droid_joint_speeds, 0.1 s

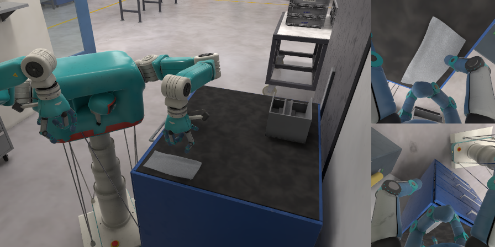R joints 109 50 -67 91 113 -103 -57, 436 -131 180, 4 3 -100, -59 81 0, 52, tips 0 -31 123, 97 0 107, 0 34 123, 17 0 79. L joints 99 52 -73 82 -77 98 81, 520 201 84, 2 1 -100, 88 48 3, 53, tips 0 32 123, 100 0 105, 0 -35 123, 18 0 80. Torso joints 431. Camera 1213 -86 673, -76 34 -55, 41 91 0

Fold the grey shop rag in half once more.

[0.16, 0.15, -0.32, -0.10, 0.19, 0.00, -0.22, 0.58, 0.000, 0.000, 0.000, 0.000, 0.000, 0.000, 0.000, 0.000, 0.000, 0.000, 0.000, 0.000, 0.05, -0.09, -0.07, 0.02, 0.04, -0.01, 0.83, 0.58, 0.000, 0.000, 0.000, 0.000, 0.000, 0.000, 0.000, 0.000, 0.000, 0.000, 0.000, 0.000, 0.004]
